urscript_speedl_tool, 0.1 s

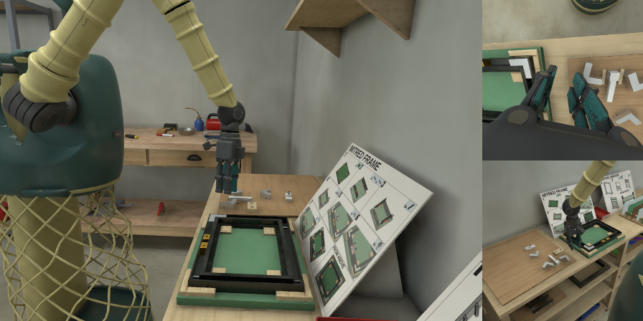R -38 330 942, -4 99 -14, 37 14 92, 32. Camera 1294, 1 25 97, 100 -3 0

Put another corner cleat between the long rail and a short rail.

speedl(in_tool([0.112, 0.250, -0.021, -0.25, 0.15, 1.40]), a=5)
rq_move(159)
